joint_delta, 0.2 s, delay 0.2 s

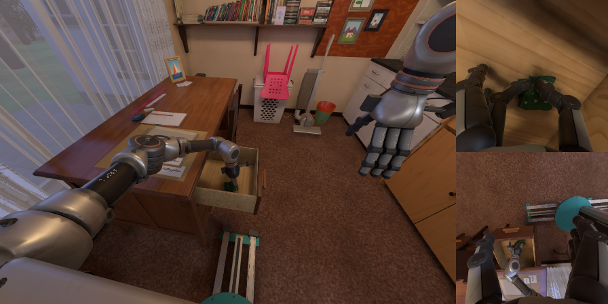R joints 108 51 -83 100 -75 108 53, 477 -262 456, 0 0 -100, -100 0 0, 126, tips 0 -75 145, 23 74 146, 0 74 147, -23 74 147. L joints 74 15 -105 53 -85 62 -119, 625 75 19, -2 -12 -99, -92 -38 6, 2, tips 0 12 143, 23 -78 145, 0 -7 145, -23 -80 144. Torso joints 556. Base. Camera 131 15 713, 72 14 -68, 18 -98 0

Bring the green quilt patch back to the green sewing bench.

Rt500499501i500500500m500499500r500500500 L511510499531496504522499t500493497i500500500m500510495r500502501 B500500500
